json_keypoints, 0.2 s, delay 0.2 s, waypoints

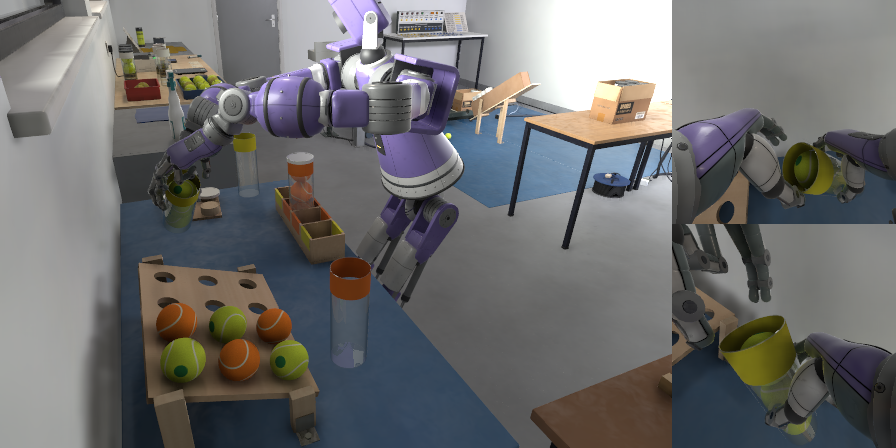R 642 95 189, -2 16 -99, 99 16 0, 68, tips 15 5 124, 24 88 125, 6 88 126, -10 43 56. L 628 182 280, 9 -46 -88, -98 -18 0, 78, tips 15 0 125, 24 -93 125, 6 -94 126, -10 -41 65. Base. Camera 699 1194 668, -35 -81 -46, -92 39 0
{"right": {"points": [644.7, 75.9, 307.8, 598.6, 87.5, 189.2, 685.3, 101.6, 189.4], "thumb": [14.9, 5.3, 124.2], "index": [23.8, 88.1, 125.2], "middle": [6.1, 88.1, 125.8], "ring": [-10.2, 43.1, 55.8]}, "left": {"points": [617.9, 237.7, 385.9, 579.8, 173.5, 279.8, 676.6, 191.4, 279.9], "thumb": [14.8, 0.2, 124.6], "index": [24.2, -93.1, 125.3], "middle": [6.2, -93.6, 125.5], "ring": [-9.7, -40.9, 64.7]}, "base": [0.0, 0.0, 0.000]}

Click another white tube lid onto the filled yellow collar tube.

{"right": {"points": [641.2, -3.5, 327.4, 601.0, 10.2, 209.4, 672.9, 22.5, 208.8], "thumb": [16.2, 34.3, 121.2], "index": [22.8, 74.6, 125.2], "middle": [6.1, 73.6, 123.8], "ring": [-10.1, 42.4, 56.5]}, "left": {"points": [610.3, 196.4, 388.9, 560.5, 144.5, 277.7, 672.0, 152.8, 280.2], "thumb": [14.8, 7.1, 124.6], "index": [24.1, -100.2, 125.4], "middle": [6.2, -100.6, 125.5], "ring": [-9.8, -41.0, 64.9]}}
